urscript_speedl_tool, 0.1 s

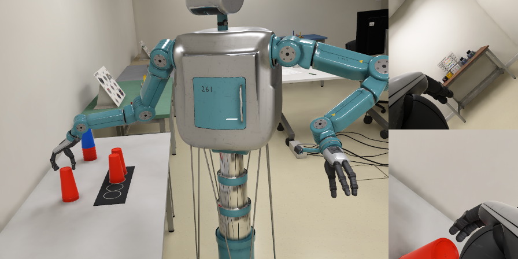R -634 669 1672, 0 100 0, -99 0 11, 66, tips 15 6 125, 21 88 126, 4 86 126. L 367 534 1005, 3 87 -50, -6 50 86, 96, tips 15 12 123, 21 -106 124, 4 -106 125. Base. Camera 826, -2 30 95, 100 7 0

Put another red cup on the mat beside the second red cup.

speedl(in_tool([0.006, 0.000, 0.078, 0.00, 0.00, 0.00]), a=5) # right
rq_move(98) # right
set_thumb([0.000, 0.013, 0.000]) # right
set_index([0.000, -0.012, 0.000]) # right
set_middle([0.000, -0.017, 0.000]) # right
speedl(in_tool([0.000, 0.000, 0.000, 0.00, 0.00, 0.00]), a=5) # left
rq_move(0) # left
set_thumb([0.000, 0.000, 0.000]) # left
set_index([0.000, 0.000, 0.000]) # left
set_middle([0.000, 0.000, 0.000]) # left
set_base([0.000, 0.000, 0.00])
